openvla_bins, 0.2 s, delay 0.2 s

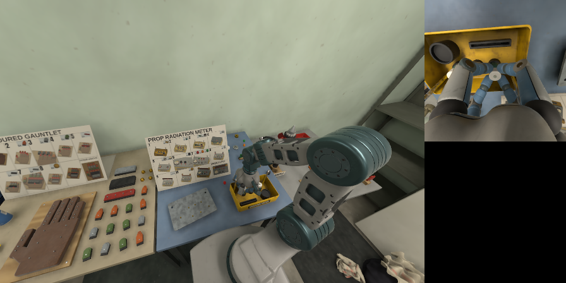R 161 239 724, -1 73 68, -84 -37 39, 19, tips 0 -19 156, 18 0 157, 0 19 158, -20 0 157. Base. Camera 724, 0 -74 -68

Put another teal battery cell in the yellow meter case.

128 128 129 128 128 128 6 128 128 128 128 128 128 128 128 128 128 128 128 128 128 128
